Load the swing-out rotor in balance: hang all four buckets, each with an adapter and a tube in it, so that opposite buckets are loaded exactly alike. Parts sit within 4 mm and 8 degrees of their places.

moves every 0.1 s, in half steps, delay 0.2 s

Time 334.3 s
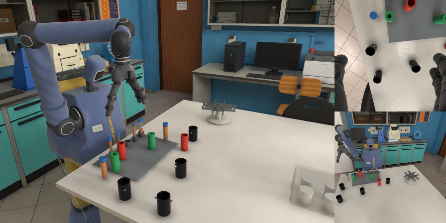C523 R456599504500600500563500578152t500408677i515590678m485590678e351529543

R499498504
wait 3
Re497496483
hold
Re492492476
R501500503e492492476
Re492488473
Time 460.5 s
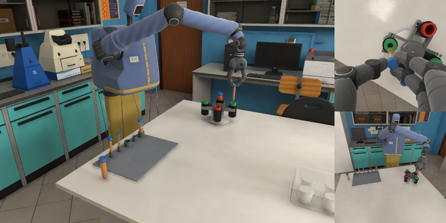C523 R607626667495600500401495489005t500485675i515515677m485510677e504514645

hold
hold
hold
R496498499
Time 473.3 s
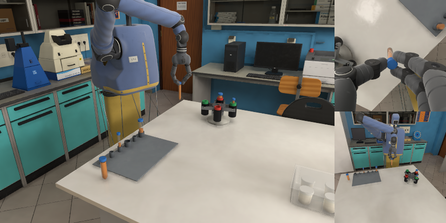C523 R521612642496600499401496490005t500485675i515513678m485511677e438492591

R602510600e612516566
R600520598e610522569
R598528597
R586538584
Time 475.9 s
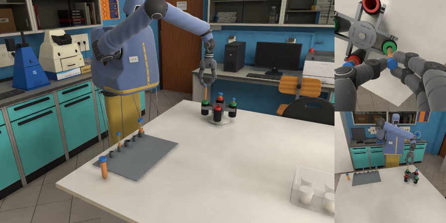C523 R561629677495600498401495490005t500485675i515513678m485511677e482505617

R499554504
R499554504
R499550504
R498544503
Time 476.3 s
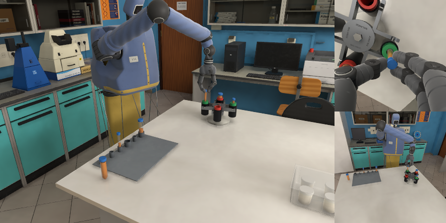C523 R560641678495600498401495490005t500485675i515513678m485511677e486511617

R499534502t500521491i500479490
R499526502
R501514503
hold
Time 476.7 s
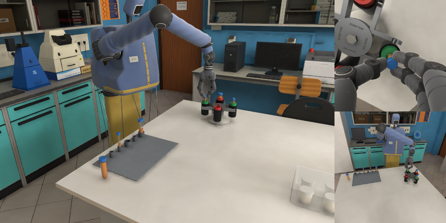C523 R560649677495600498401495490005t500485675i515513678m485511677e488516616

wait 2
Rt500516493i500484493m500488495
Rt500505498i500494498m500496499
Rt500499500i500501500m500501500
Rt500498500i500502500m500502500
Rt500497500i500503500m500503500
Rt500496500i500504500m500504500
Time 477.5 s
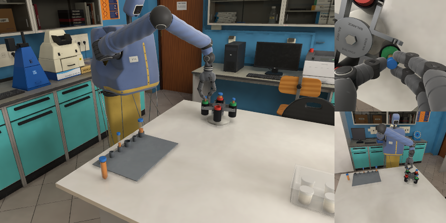C523 R560649678495600498401495490008t500483676i515515678m485512678e488517616

Rt500488500i500512500m500515500
Ri500513500m500516500
Rt500494500i500508500m500511500
Rm500503501
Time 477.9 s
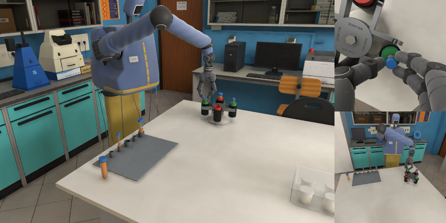C523 R560649678495600498401495490024t500475676i515522678m485521678e488517616

R498496503t500501501i500499500
R499484502m500499500
R498468499
R482450481
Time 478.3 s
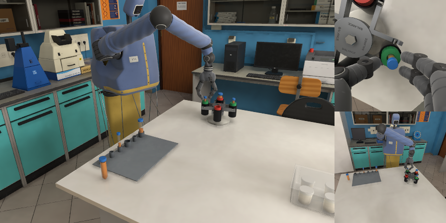C523 R560649678495600498401495490033t500472676i515527678m485527679e488516616

R460442459t500496500i500504500m500504500
R434452429t500488500i500512500m500512500e425462443
R418468407e408470429
R412484395i500508500e399482420
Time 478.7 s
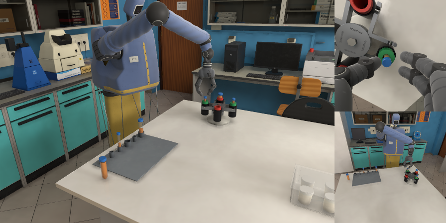C523 R555639672496600498401496490036t500470677i515529678m485529678e478508609

R412492395e398492422
R413492396e396492425
R413494396e393494430
R414496394500500500500e389498435
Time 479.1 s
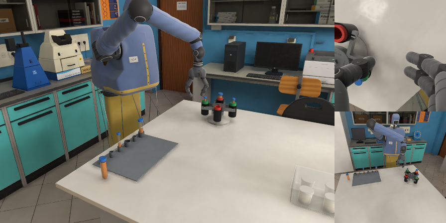C523 R537636649496600499401496490056t500460677i515538678m485539678e456505592

R414498394e388502441
R415496393e384504446
R415498393e384508454
R417500391e385510459
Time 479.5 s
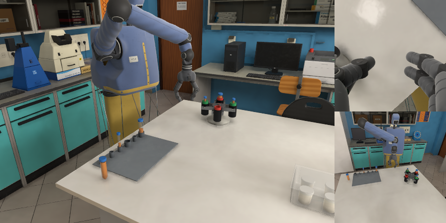C523 R519636627497600499401497489056t500460677i515538678m485539678e431505579

R415504393e385512464
R414504394498500499500e385514466
R413504396e386518472
R414504399e389520479
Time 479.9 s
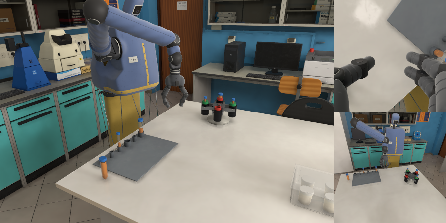C523 R501637603497600499401497489056t500460677i515538678m485539678e406507571

R415508400e395524485
R416508398e398524487
R416508396500500500500e403526490
R415508393e406528493
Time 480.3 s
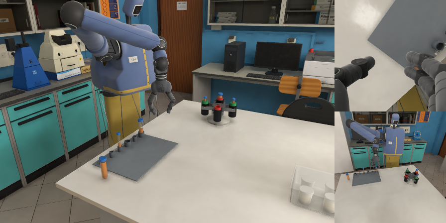C523 R483639581498600500401498489056t500460677i515538678m485539678e383511568

R416512396e413530497
R418512397497500501500e417544495
R418510397e416560492
R414512394e421556495
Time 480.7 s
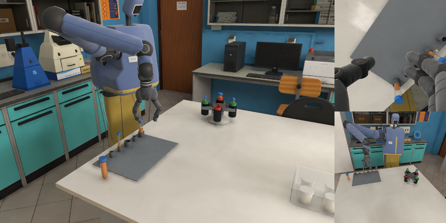C523 R466642558499600501401499489056t500460677i515538678m485539678e363518567

R413516393e434542501
R413516396497500501500e445530504
R414516399e451528505
R414518402e459528504
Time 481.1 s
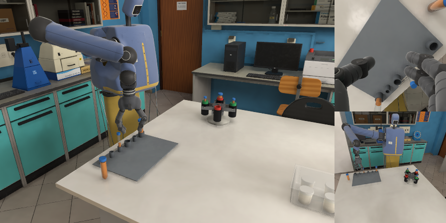C523 R448645535499600501401499489056t500460677i515538678m485539678e348527567

R416522405497500501500e464542500
R429522419e470548494
R445524434
R468518457
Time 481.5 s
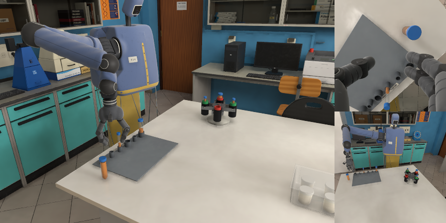C523 R430650515500600501401500489056t500460677i515538678m485539678e339534567

R485514476
R496506492
hold
hold
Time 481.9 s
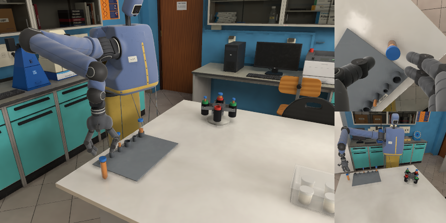C523 R423654506499600500401499489056t500460677i515538678m485539678e339537567

hold
hold
hold
R502494504
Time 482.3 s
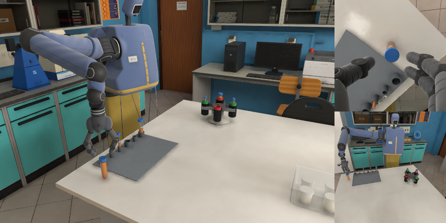C523 R423655506499600500401499489056t500460677i515538678m485539678e338537567

R502494504
hold
hold
R500512500
R499528497
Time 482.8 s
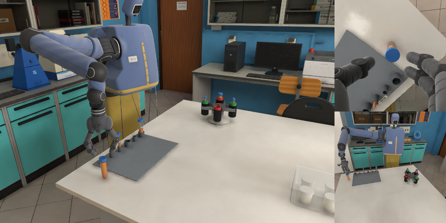C523 R424654506499600499401499489056t500460677i515538678m485539678e339537567

R501536498e508530491
R500532500t500505500i500496500m500496500e501540491
R499524502i500495500m500495500
R498514503t500509500i500491500m500491500
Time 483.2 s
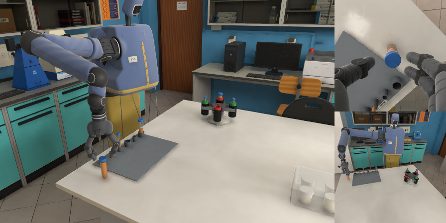C523 R424661505499600500401499489055t500461677i515538678m485538678e340542565

R501506506t500513500i500488500m500488500
Rt500513500i500488500m500488500
Rt500511500i500488500m500488500
Ri500494500m500495500
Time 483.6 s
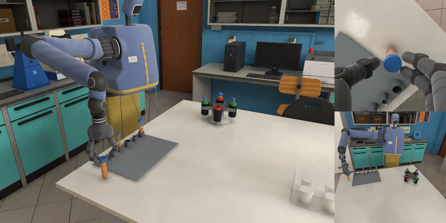C523 R424664505499600500401499489030t500474677i515526678m485526678e339544565

Rt500502499i500498499m500499500
Rt500511496i500492497m500494498
Rt500520492i500485495m500487495
R501494503t500525489i500480493m500482493
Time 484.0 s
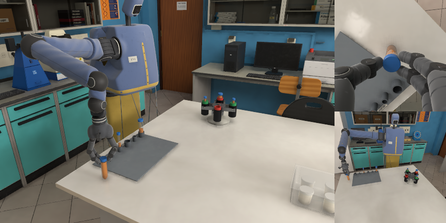C523 R424664505499600499401499489024t500477677i515524679m485523678e339544565

R501480503t500525489i500479492m500481493
R506464509t500525489i500478492m500481493
R531456533m500480493
R562454558
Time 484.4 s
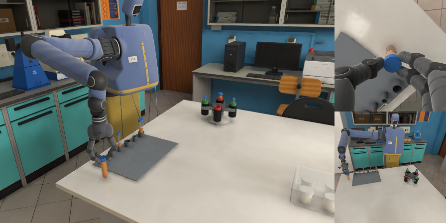C523 R424661505499600499401499489021t500479676i515523678m485522678e339543566

R588454581e543476490
R599458590e553472490
R603460593e561472488
R602464595e565476489
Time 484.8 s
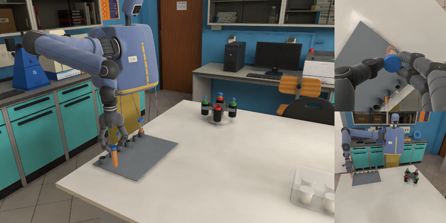C523 R440652520499600499401499489021t500479676i515523678m485522678e346537564

R601466597503500499500e572476490
R601468597e577478489
R601466594e580476491
R602464592e585474495
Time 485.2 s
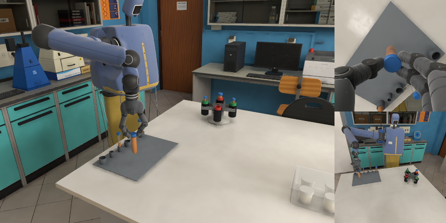C523 R461646539499600499401499489021t500479676i515523678m485522678e360531563

R601466597502500501500e590476498
R602466600e600450509
R601468601e601446515
R599466600e601460515
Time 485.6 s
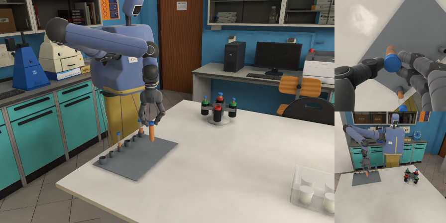C523 R482639559498600499401498489021t500479676i515523678m485522678e380523563

R600468598e599476514
R602468595e604480517
R603474598e608484522
R605476599500500500500e612488527
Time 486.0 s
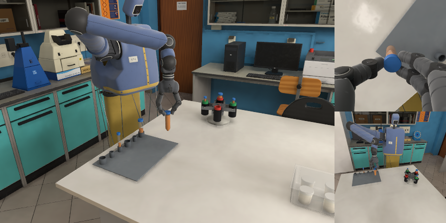C523 R503633579498600499401498489021t500479676i515523678m485522678e402515567

R603478601e613492530
R603478601e612492534
R602478600e610492540
R603476601e610494547
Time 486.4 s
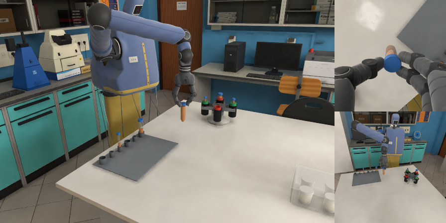C523 R525629599497600499401497489021t500479676i515523678m485522678e426511574

R603476601e610496552
R603478598500500500500e608498558
R601480597e605500563
R600482598t500523490m500482493e601488575
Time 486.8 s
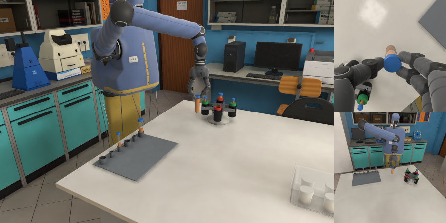C523 R546625619497600499401497489021t500479676i515523678m485521678e450509586

R598484597e597474589
R597488592e594482590
R589494583e584504576
R574504569e571518560
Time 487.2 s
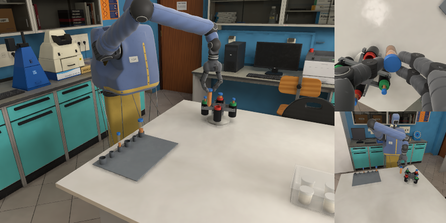C523 R567622639496600499401496489021t500479676i515523678m485521678e471505604

R548514544501500498500
R523518523
hold
R498502503
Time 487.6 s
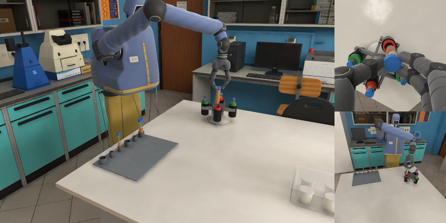C523 R578625649496600500401496489021t500479676i515523678m485521678e481508614

hold
hold
hold
hold
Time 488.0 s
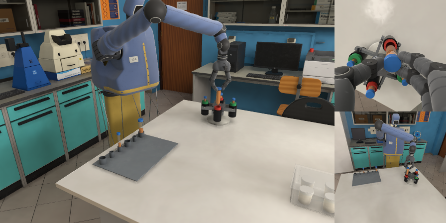C523 R578625649497600500401497489021t500479676i515523678m485521678e481508613

hold
R499498502
hold
R499498502
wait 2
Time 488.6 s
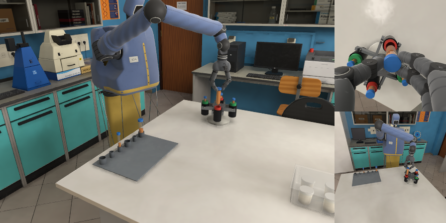C523 R578625649497600500401497489021t500479676i515523678m485521678e481508613

R498506503498500499500
R498512503497500498500
R498520503497500498500
R499526504
R499538504
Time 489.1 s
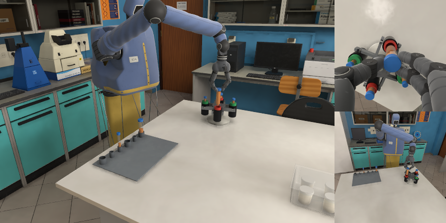C523 R578627649498600498401498489021t500479676i515523678m485521678e481509612

R501546503
R499554502
R499556502
R498552503
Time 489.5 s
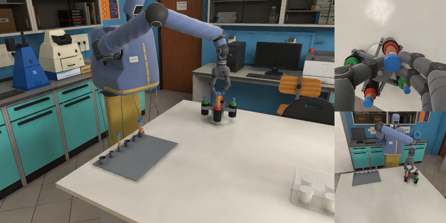C523 R578636649498600498401498489021t500479676i515523678m485521678e484515611

R499544504
R499534504
R501524503i500477491
R499512502
